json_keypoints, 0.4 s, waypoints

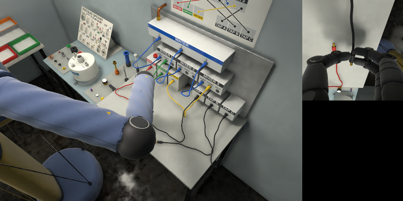R 607 -356 874, -1 11 -99, -99 -13 0, 7, tips 0 -16 158, 15 12 159, -15 14 160. Base. Camera 254 -969 1961, 35 49 -80, 76 -64 -6
{"arm": {"points": [608.7, -369.4, 993.5, 620.4, -354.1, 874.3, 594.1, -357.5, 874.2], "thumb": [0.0, -16.1, 158.1], "index": [15.2, 12.1, 159.3], "middle": [-15.2, 13.7, 159.8]}, "base": [0.0, 0.0, 0.000]}

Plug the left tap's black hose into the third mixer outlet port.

{"arm": {"points": [615.6, -464.1, 1066.6, 627.4, -454.2, 947.1, 608.5, -447.7, 947.5], "thumb": [0.0, -9.0, 154.0], "index": [15.2, 6.9, 156.5], "middle": [-15.2, 7.0, 156.2]}}
